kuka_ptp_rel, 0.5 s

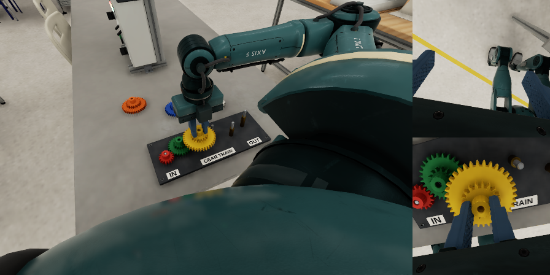R joints 81 77 -87 134 -95 87 -100, 316 -284 92, 0 0 -100, -39 -92 0, 21. L joints -12 125 31 103 127 -95 29, 376 347 339, 0 0 -100, 0 -100 0, 110. Torso joints 303. Base. Head -48 52. Camera 80 -56 475, 42 -46 -78, -74 -68 0

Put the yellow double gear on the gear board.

R: PTP_REL {A1 -1.32, A2 0.32, A3 -0.74, A4 -0.02, A5 -1.60, A6 -1.28, A7 -0.22}
R: GRIP(16.6)
